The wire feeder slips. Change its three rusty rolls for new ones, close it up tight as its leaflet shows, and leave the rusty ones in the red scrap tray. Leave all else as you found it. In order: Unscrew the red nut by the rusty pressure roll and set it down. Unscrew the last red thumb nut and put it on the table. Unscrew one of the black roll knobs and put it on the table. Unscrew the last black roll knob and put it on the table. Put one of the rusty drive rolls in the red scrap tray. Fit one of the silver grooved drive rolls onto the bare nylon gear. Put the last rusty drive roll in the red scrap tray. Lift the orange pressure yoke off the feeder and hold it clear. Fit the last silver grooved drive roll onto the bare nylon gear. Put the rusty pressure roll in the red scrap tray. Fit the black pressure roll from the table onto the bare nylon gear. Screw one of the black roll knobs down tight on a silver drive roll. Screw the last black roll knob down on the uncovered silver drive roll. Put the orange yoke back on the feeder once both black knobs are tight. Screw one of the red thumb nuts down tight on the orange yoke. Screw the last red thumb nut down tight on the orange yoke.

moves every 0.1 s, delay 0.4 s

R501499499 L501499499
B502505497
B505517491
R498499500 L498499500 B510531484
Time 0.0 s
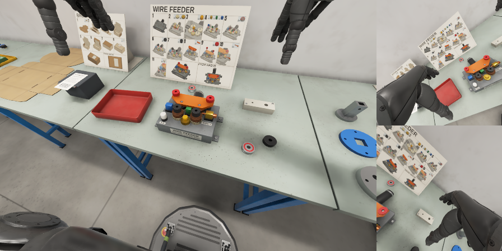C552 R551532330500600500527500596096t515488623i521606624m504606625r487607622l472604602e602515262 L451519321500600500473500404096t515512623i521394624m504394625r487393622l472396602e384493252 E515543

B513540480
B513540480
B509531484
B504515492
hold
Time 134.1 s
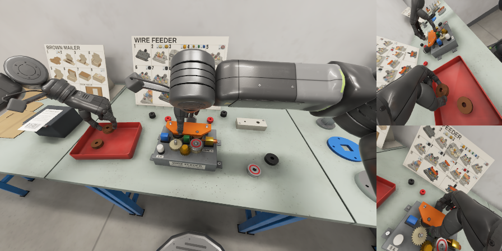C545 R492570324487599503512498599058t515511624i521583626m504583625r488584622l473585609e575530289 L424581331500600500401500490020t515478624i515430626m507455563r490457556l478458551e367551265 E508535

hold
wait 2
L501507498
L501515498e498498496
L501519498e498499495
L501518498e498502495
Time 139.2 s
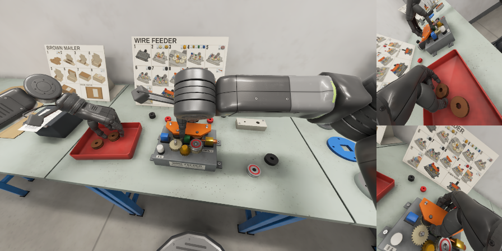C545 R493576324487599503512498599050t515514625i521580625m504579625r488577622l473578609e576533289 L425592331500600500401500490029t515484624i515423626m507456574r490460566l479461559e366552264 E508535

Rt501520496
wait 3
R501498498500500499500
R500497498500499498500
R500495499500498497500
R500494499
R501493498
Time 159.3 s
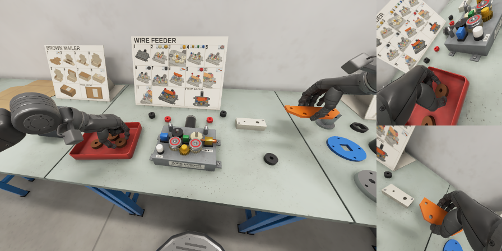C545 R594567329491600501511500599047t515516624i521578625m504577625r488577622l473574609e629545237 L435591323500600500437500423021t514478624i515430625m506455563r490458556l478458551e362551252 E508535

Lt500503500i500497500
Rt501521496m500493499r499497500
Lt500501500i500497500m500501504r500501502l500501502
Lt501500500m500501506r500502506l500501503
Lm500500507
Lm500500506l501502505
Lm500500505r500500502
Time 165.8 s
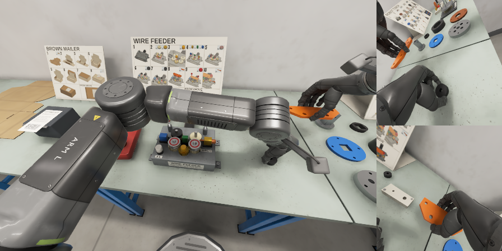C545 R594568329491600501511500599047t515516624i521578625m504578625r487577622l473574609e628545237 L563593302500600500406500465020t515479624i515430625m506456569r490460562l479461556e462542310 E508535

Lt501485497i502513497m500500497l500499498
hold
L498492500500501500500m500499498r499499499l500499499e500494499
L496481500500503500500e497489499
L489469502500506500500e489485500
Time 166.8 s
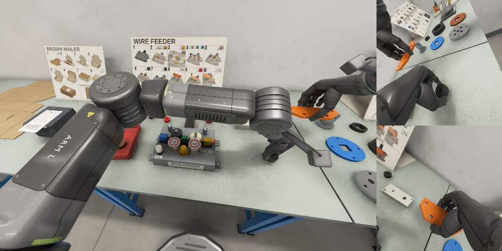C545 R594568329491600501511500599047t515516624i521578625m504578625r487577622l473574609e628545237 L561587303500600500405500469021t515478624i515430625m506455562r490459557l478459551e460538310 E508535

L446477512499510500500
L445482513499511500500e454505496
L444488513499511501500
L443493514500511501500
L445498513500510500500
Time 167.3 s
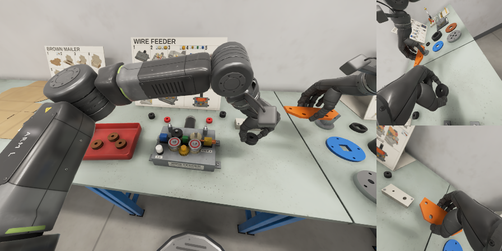C545 R594568329491600501511500599047t515516624i521578625m504578625r487577622l473574609e629545237 L540571308500600501401500486021t515478624i515430625m506455562r490457556l478458550e439536312 E508535

L449504512500510500500
L462510508499508501500e474513491
L480515504499505501500
L495515500500503501500
hold
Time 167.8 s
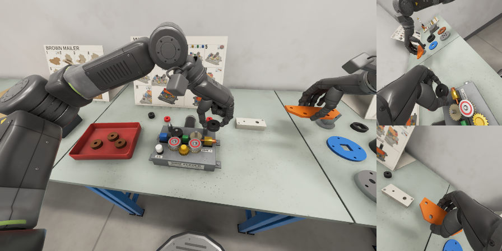C545 R594567329491600501511500599047t515516624i521578625m504578625r487577622l473574609e629545236 L513565316501600501400501504021t515478624i515430625m506455562r490457556l478458550e415540308 E508535

hold
hold
hold
hold
hold
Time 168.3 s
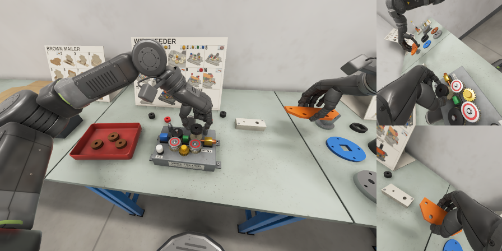C545 R594568329491600501511500599047t515516624i521578625m504578625r487577622l473574609e629545237 L503571318500600500401500513021t515478624i515430625m506455562r490457556l478458550e408546306 E508535

L499500499
L498502499
L498504498
L498504499
L499504499
L499505499
L499505499
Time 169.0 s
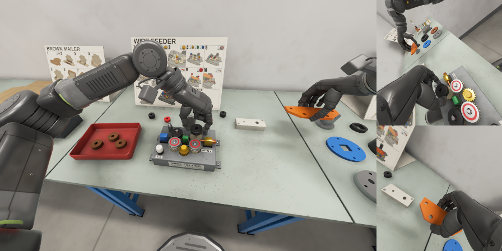C545 R594568329491600501511500599047t515516624i521578625m504578625r487577622l473574609e629545237 L503572318500600500401500513021t515478624i515430625m506455562r490457556l478458550e408546306 E508535

L499505499
L499504499
Rt499521496i500488498 L498504499
L498504499
L499505499
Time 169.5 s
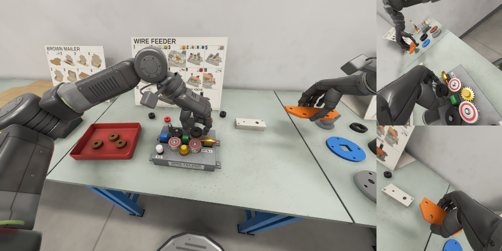C545 R594568329491600501511500599047t515516624i521578625m504578625r487577622l473574609e629545237 L503575318500600500401500513021t515478624i515430625m506455562r490457556l478458550e408548306 E508535

L499504499t501492499i501507499
L499502499t500501500i500501500
Li500499500
Lt500502500i500499500
Lt500502500i500498500
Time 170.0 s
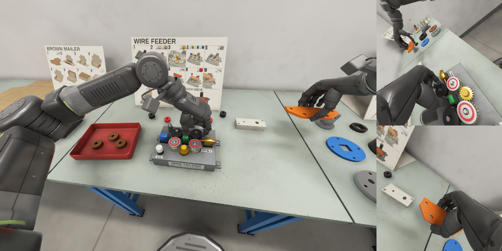C545 R594568329491600501511500599047t515516624i521578625m504578625r487577622l473574609e629545237 L503578318500600500401500513021t515478624i515430625m506455562r490457556l478458550e407549306 E508535

Lt500503500i500497500
Lt500503500i500497500
Rt501521496r501496499 Lt500502500i500497500m500501504r500502503l500501503
Li500498500m500502507r500503504
Li500498500m500501509r500502506l501502506
Lm500500507r500501503l501501503
Lm500500505r500500502l500500502
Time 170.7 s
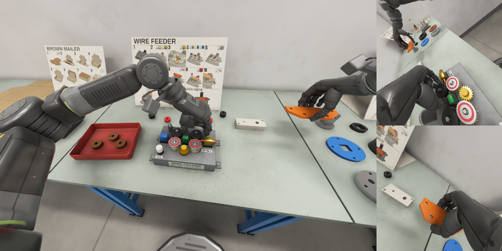C545 R594568329491600501511500599047t515516624i521578625m504578625r487577622l473574609e629545237 L503578318500600500401500513027t515483624i515426625m506455562r490457556l478458550e407550306 E508535

Lr500500502l501501503
hold
Lr500500502l501501503
L499497500500499500500r500500502
L500487501500496500500r500500502
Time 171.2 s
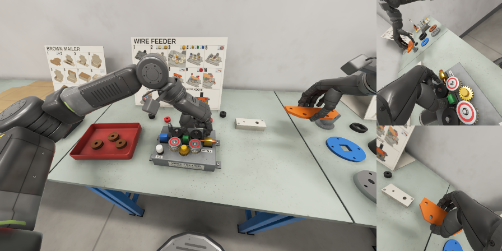C545 R594568329491600501511500599047t515516624i521578625m504577625r488577622l473574609e629545237 L503578318500600500401500513029t515484624i515423625m506457573r490460562l478460556e407550306 E508535

L502476503500492500500t500497500i500503500r500500502
L507470509500487500500r500500501e507479502
L514471518500484500500t501492499i501508499m500500499r500500499l500499499e514476504
L523479530500482500500t500499500i500502500m500500501r500500501l500500501
L530490538500482500500t500495499i500506499m500499500r500500499l500500499
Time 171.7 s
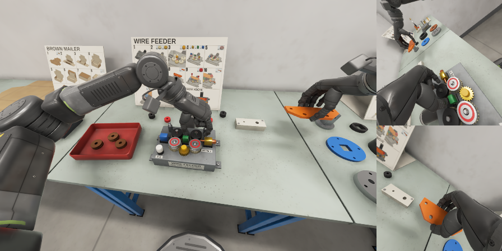C545 R594568329491600501511500599047t515516624i521578625m504577625r488577622l473574609e629545237 L503577319500600500401500510028t515484624i515423625m506457574r490460565l479461559e407549306 E508535

L533502542501482500500t499502500i499498500m500500501r500500501l500500501
L533510543501482499500i500498500
L532517542501482499500t500502501
L531524540501482500500e538503506
L530528539501482500500e540505505
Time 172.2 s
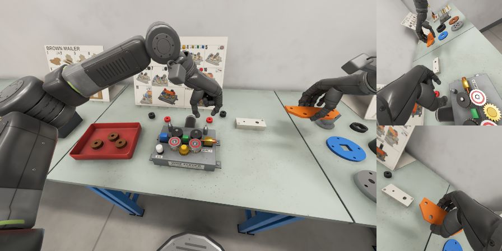C545 R594567329491600501511500599047t515516624i521578625m504577625r488577622l473574609e629545237 L513565330499600499401499483021t515479624i515429625m507457574r490460566l479461559e417539309 E508535

L528529537501483500500e539508503
L521528527501486499500
L512523516502491499500
L503513506
L499505501501498500500
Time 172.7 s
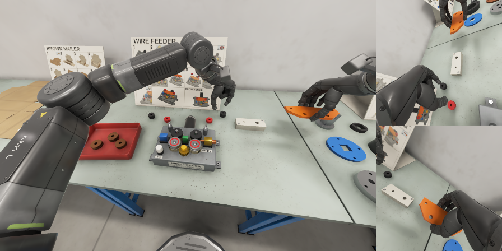C545 R594568329491600501511500599047t515516624i521578625m504577625r488577622l473574609e629545237 L530575351499600499411499454023t515480625i515427625m507457574r490460566l479461560e436540312 E508535

hold
hold
hold
L498506497
Rt502521496r500497499 L497513495t500496500i500502500
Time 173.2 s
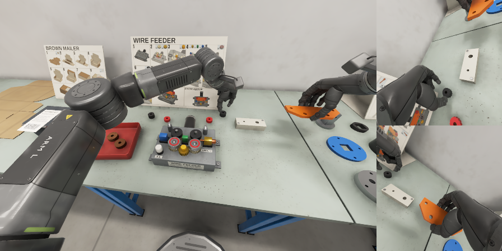C545 R594567329491600501511500599047t515516624i521578625m504577625r488577622l473574609e629545236 L536584359500600500419500442022t515479625i515427625m507457574r490460566l479461560e445543312 E508535

L497517496t500494500i500504500
L498515498t500494500
L499510499t500494500i500504500
Lt500495500i500504500
Lt500495500i500504500
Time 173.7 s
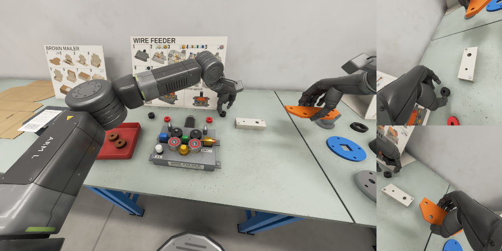C545 R594567329491600501511500599047t515516624i521578625m504577625r488577622l473574609e629545236 L536587358500600500419500441022t515479625i515427625m507457574r490460566l479461560e444545313 E508535

Lt500495500i500504500
Lt500497499i500502499
Rt499521496r500498500 Lt501492497i501508498m500500498r500500498l500500498
Lt501487495i502513496m500500497r500500497l501500497
Lt501487496i502514497m500500497
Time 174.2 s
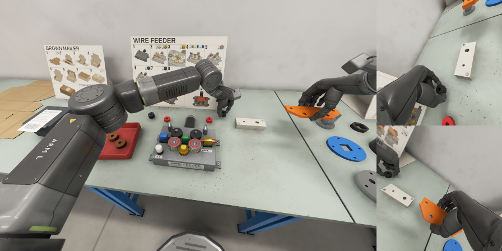C545 R594567329491600501511500599046t516516624i521578625m504577625r488576621l473574609e629545236 L536592358500600500419500441011t515471625i515432625m507457574r490460566l479461560e443547313 E508535

Li502514496m500500497r500500497l501499497
L498491498500502500500m500500497r500500497
L497480497500505500500m500500497l500500498
L494467493500508500500t501487496m500500497r500500497l500500498e495485498
L489458485500510500500
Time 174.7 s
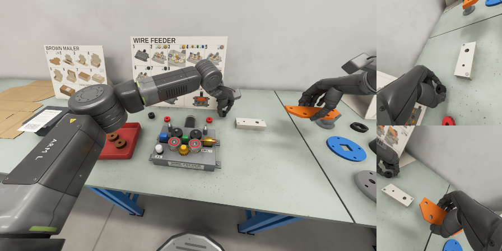C545 R594567329491600501511500599046t516516624i521578625m504577625r488577622l473574609e629545236 L536592358500600500419500441009t515469624i516434625m507457571r490460563l479461557e443547313 E508535

L483456475500512500500m500500497r500499497l500499498
L477460466500513500500
L473467460500513500500m500500497r500499498l500499498
L471474456499513500500e464491493
L469480453499513500500
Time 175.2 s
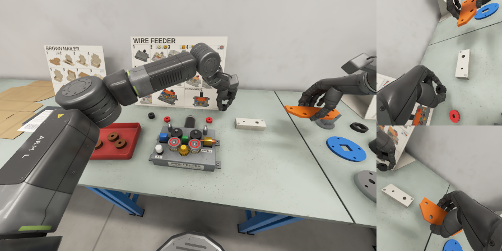C545 R594567329491600501511500599046t515516624i521578625m504577625r488577622l473574609e629545236 L533578354500600500413500451009t515469624i516434625m507457567r490460559l479460554e441542312 E508535

L468487452499513500500m500499499r499499499l500499499
L467494451499513500500
L466498449499514500500
L467501451499513500500m500499499r500499499e467507488
L470505456499513501500e470506488
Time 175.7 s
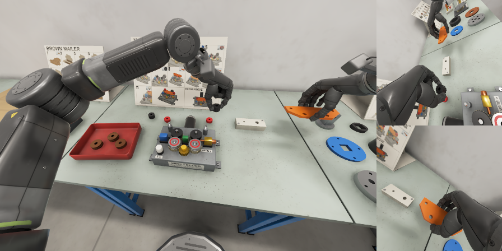C545 R594568329491600501511500599046t515516624i521578625m504577625r488577622l473574609e629545237 L519565334500600501404500472009t515469624i516434625m507457564r490459557l478459552e424537310 E508535

L478511467499510501500e478508491
L489517483499507500500e489512496
L497516495e496510499
L499509499
L499502499
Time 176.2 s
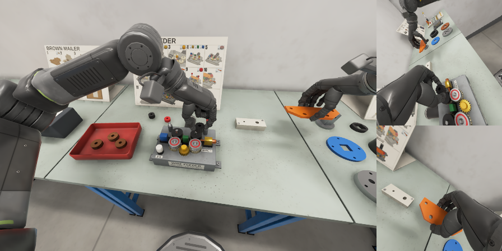C545 R594567329491600501511500599046t515516624i521578625m504577625r488577622l473574609e629545237 L503565311500600501400500494010t515469624i516434625m507455562r490457556l478458551e406539305 E508535

hold
hold
hold
hold
L498500498
L497502498
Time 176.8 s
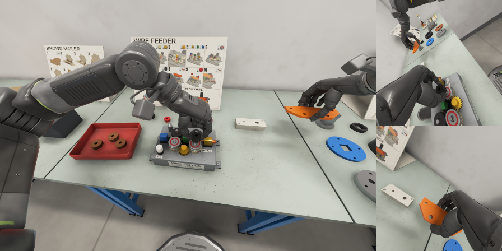C545 R594568329491600501511500599046t515516624i521578625m504577625r488577622l473574609e629545237 L502570309500600500400500498010t515469624i516434625m507455562r490457556l478458551e403543304 E508535

L496503498
L497503498
L498503499
L499503499
L499502499
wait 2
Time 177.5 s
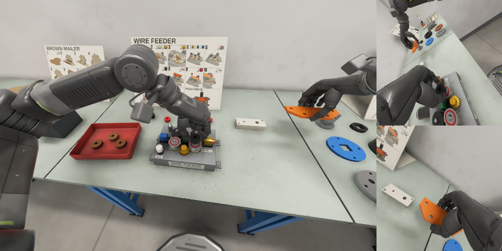C545 R594568329491600501511500599046t515516624i521578625m504577625r488577622l473574609e629545237 L501572308500600500400500498010t515469624i516434625m507455562r490457556l478458551e402544303 E508535

L498499499500488500500
L498499499500476500500
L499499499500470500500
L499499500500474500500
L499500500500500500500t506487497
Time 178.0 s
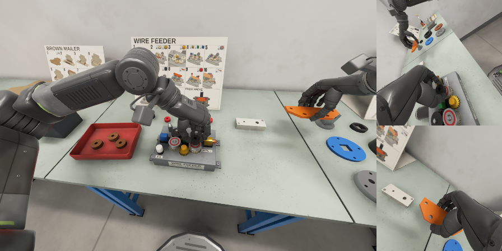C545 R594568329491600501511500599046t515516624i521578625m504577625r488577622l473574609e629545237 L501573308500600500400500498010t515469624i516434625m507455562r490457556l478458551e402544303 E508535

L498500500501529500500
L498500501500549500500t509487497i500512497e511528509
L498500500500556500500
L499500499500559500500t502488496
L499500498500559500500
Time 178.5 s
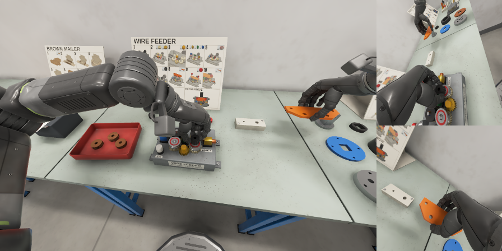C545 R594568329491600501511500599046t515516624i521578625m504577625r488577622l473574609e629545237 L501573308500600500406500467010t511469624i517434625m507455562r490457556l478458551e401541303 E508535

L499498497499544499500t498489497i502514496
L499496497499522499500
hold
L498496497500502500500
hold
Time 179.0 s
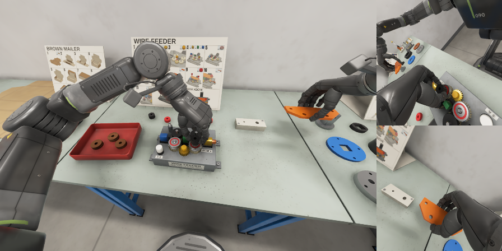C545 R594568329491600501511500599046t515516624i521578625m504577625r488577622l473574609e629545237 L501573309499600501416499554009t518468624i515433625m507455562r490457556l478458551e412551308 E508535

hold
L500497498t501491498i502508498
Lt500498500i500502500
L501498499t500501500i500499500
Lt500501500i500498500
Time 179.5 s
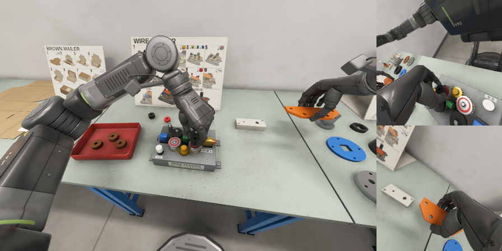C545 R594568329491600501511500599046t515516624i521578625m504577625r488577622l473574609e629545236 L501573308500600500428500569010t516470624i515434625m507455562r490457556l478458551e417552309 E508535

L501499500t500501500i500497500
L500500500500497500500t500501499i500497500
L500500500500480500500t500508499i500493500m500501503r500501502l500501501
L499499499500463500500t499510499m500501506r500503503l501502505
L498498499500453500500i500496500m500500507r500502506l500501503e465487486
L497498497501454500500t499503500m500500506r500501504l501502505
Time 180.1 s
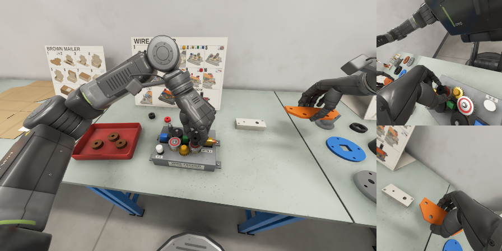C545 R594568329491600501511500599046t515516624i521578625m504577625r488577622l473574609e629545237 L502572309500600500428500570014t516473625i515432625m507455562r490457556l478458551e418552310 E508535

L490497489501469503500t500499500m500500506l500501504
L482496482501487506500r500500502
L476497486r500500502
L475498495r500500502l501500502
L479499508r500500502
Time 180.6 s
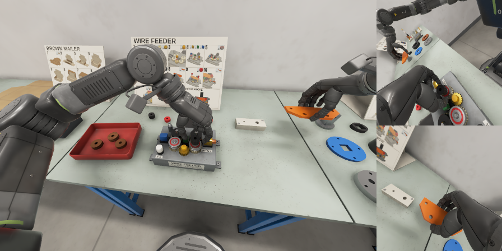C545 R594568329491600501511500599046t515516624i521578625m504577625r488577622l473574609e629545237 L501572308499600500402499518027t515483624i515426625m507456569r490460561l478460555e406548305 E508535

L486499517m499500501r500500502
L497500521r500500502
L508500520
L518500513500500501500i499496501
L523500503i499493501
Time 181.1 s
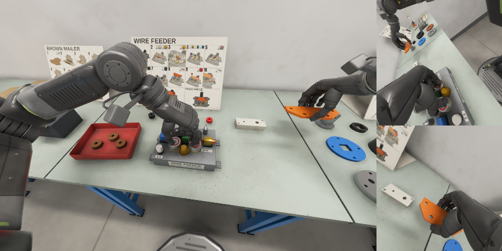C545 R594568329491600501511500599046t515516624i521578625m504577625r488577622l473574609e629545237 L491572305494600501400494507025t515481624i515426625m507456574r490460564l479461559e397546301 E508535

L521500490i499490501e515493508
L516500478i499487502
L504499471i500489501
L492499474
L482499486i500502500
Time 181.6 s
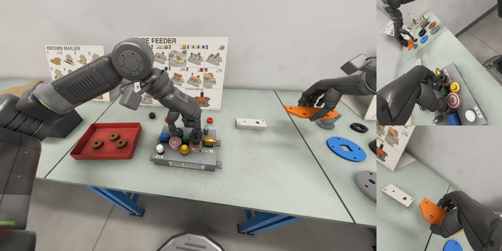C545 R595568329491600501511500599046t515516624i521578625m504577625r488577622l473574609e629545237 L495571313493600500400493507021t515481624i515434624m506456574r490460566l479461560e403546304 E508535

L478500497i501505500
L480500509
Ri499489498m502493498 L486499517
L497499521
L508500521i499499499
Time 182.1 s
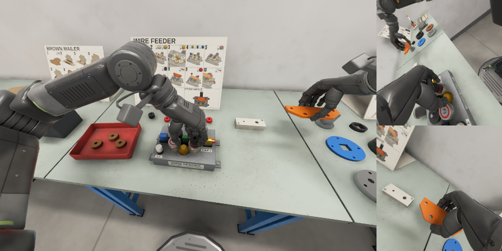C545 R594567329491600501511500599046t515516624i521578625m504577625r488577622l473574609e629545237 L495572304493600501401493507027t515481624i515420626m506456574r490460566l479461560e401544303 E508535

L518500513i498497500
L523500503i498493500
L521500489i498490501
L516500478i498487502e509494504
L505500471i499489502e499495499
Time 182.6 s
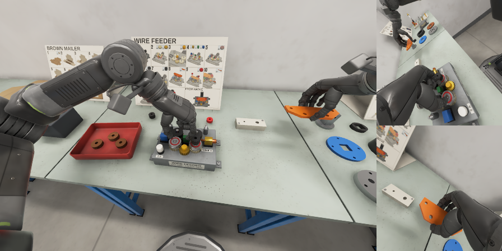C545 R595567329491600501511500599046t515516624i520578625m505577625r488577622l473574609e629545237 L491571312493600500401493507022t515481624i517431625m506456574r490460566l479461560e399546302 E508535

L492499474i500497501e491498495
L482499486i501502500e485502492
L478499498i501505499e482503490
L480499509
L486500517
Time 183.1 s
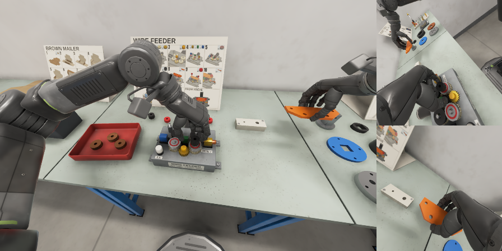C545 R594568329491600501511500599046t515516624i520578625m505577625r488577622l473574609e629545236 L499572307493600501401493507027t515481624i514421626m506456574r490460566l479461560e404544304 E508535

L497499521i500502500
L508499521
L518500514
L523501503i498494501
L521500489i498491502
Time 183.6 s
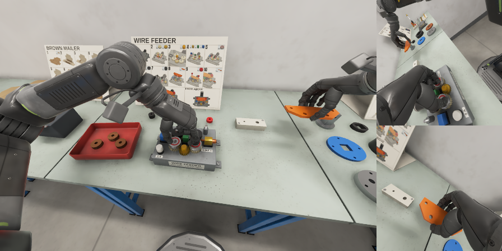C545 R594567329491600501511500599046t515516624i520578625m505577625r488577622l473574609e629545237 L490572307493600500401493508025t515481624i516426625m506456574r490460566l479461560e397546301 E508535

L517500479i499488502
Rm499493498 L510499479i500489501
hold
Li500502500
Li501504499
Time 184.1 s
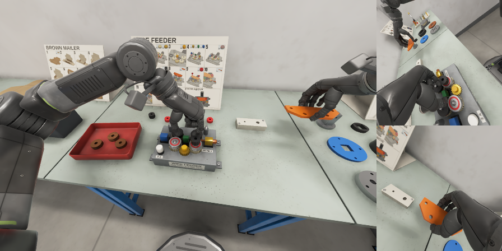C546 R594568329491600501511500599046t515516624i520578625m505577625r488577622l473574609e629545236 L497572312493600501400493506022t515481624i514431625m506456574r490460566l479461560e404545304 E508535

Li501505499
hold
L498499497i500501500
L494499490
L488499485e487498493
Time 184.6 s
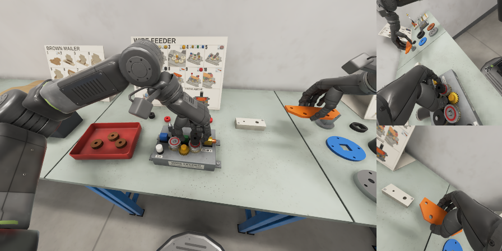C545 R594567329491600501511500599046t515516624i520578625m504577625r487577622l473574609e629545237 L499572308493600501401493507026t515481624i515423626m506456574r490460566l479461560e405545305 E508535

L481499488
L477499496
L480500507
L486500517
L498499521
